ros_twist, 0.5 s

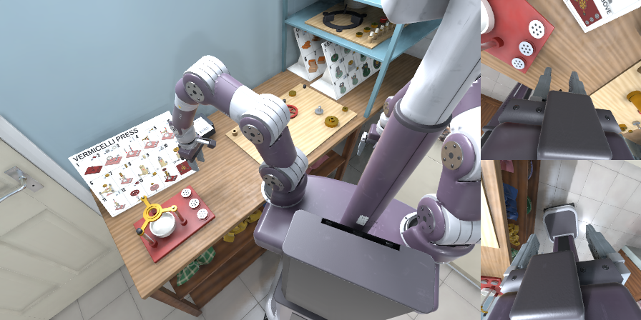R 370 -49 180, 0 0 -100, 0 -100 0, 94. L 113 560 164, 0 1 -100, 100 4 0, 38. Base. Camera -313 68 948, 51 34 -79, 43 -90 -12

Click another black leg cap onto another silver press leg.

right_twist: {linear: {x: 0.001, y: 0.000, z: 0.000}, angular: {x: 0.00, y: 0.00, z: 0.00}}
right_gripper: {position: 0.094}
left_twist: {linear: {x: 0.139, y: -0.024, z: -0.017}, angular: {x: 0.01, y: 0.00, z: -0.68}}
left_gripper: {position: 0.039}
cmd_vel: {linear: {x: 0.000, y: 0.000}, angular: {z: 0.000}}
